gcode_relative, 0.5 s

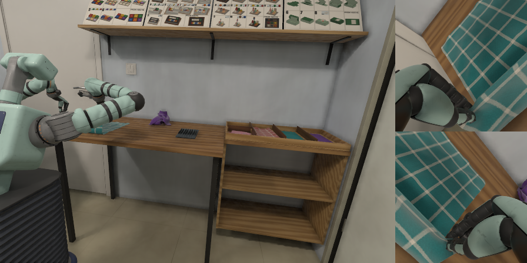R 542 -129 898, -17 0 -99, 99 1 -17, 0, tips 13 34 105, 19 42 105, 4 40 105. L 543 128 900, -17 1 -99, -99 2 17, 0, tips 11 -32 105, 14 -42 105, 3 -40 105. Base. Camera -485 -844 1158, 95 13 -27, 15 -99 6

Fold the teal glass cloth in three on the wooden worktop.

T1 G91 G1 X-13.6 Y0.4 Z-0.1
T2 G91 G1 X-14.4 Y-0.1 Z0.6
M100 (base) 14.3 0.0 0.0
